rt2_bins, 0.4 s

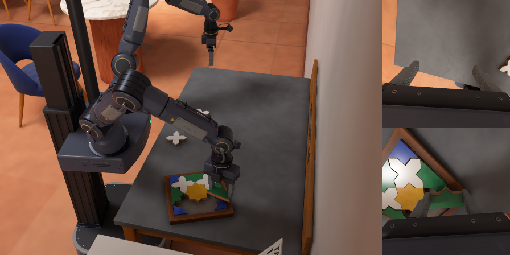R 507 -356 64, 1 0 -100, 90 -43 1, 62. L 424 417 163, 1 1 -100, 6 -100 -1, 110. Base. Camera 530 -1277 1044, -10 79 -61, 99 10 -3

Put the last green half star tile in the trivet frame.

0 100 111 127 128 128 187 137 128 128 128 128 128 128 2 128 128 128
